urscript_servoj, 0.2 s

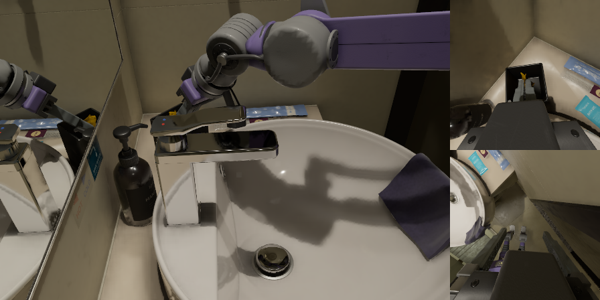R joints -11 15 72 -2 82 11, 485 -85 1111, 0 0 -100, 0 -100 0, 80. L joints 12 52 94 8 45 -20, 780 334 896, 60 5 -80, -4 -100 -9, 2. Torso joints 280. Camera 274 719 1319, 56 -55 -62, -73 -69 -4
servoj([-0.1876, 0.2654, 1.2552, -0.0268, 1.4307, 0.1887]) # right
rq_move(0) # right
servoj([0.2145, 0.9072, 1.6378, 0.1468, 0.7920, -0.3415]) # left
rq_move(249) # left
set_torso([0.280])

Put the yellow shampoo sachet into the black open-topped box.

rq_move(147) # left
